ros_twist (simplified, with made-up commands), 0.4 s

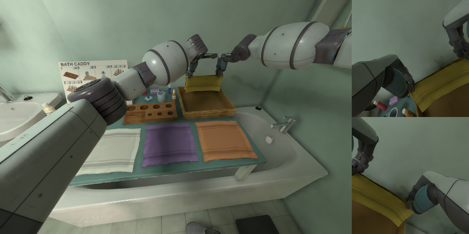R 1014 -369 199, 25 1 -97, 97 1 25, 0, tips 22 46 154, 29 64 155, 7 61 154. L 1011 -173 202, 25 1 -97, -97 -2 -25, 0, tips 21 -46 153, 28 -65 155, 6 -64 154. Base. Head -6 41. Camera 239 -8 526, 75 -7 -66, -10 -100 0

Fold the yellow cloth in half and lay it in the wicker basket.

right_twist: {linear: {x: 0.072, y: -0.001, z: -0.058}, angular: {x: 0.00, y: 0.00, z: 0.00}}
right_gripper: {position: 0.000}
right_thumb: {thumb_x: 0.000, thumb_y: 0.000, thumb_z: 0.000}
right_index: {index_x: 0.000, index_y: 0.000, index_z: 0.000}
right_middle: {middle_x: 0.000, middle_y: 0.000, middle_z: 0.000}
left_twist: {linear: {x: 0.076, y: 0.000, z: -0.061}, angular: {x: 0.00, y: 0.00, z: 0.00}}
left_gripper: {position: 0.000}
left_thumb: {thumb_x: 0.000, thumb_y: 0.000, thumb_z: 0.000}
left_index: {index_x: 0.000, index_y: 0.000, index_z: 0.000}
left_middle: {middle_x: 0.000, middle_y: 0.000, middle_z: 0.000}
cmd_vel: {linear: {x: 0.000, y: 0.000}, angular: {z: 0.000}}
head: {pan: 0.00, tilt: 0.00}
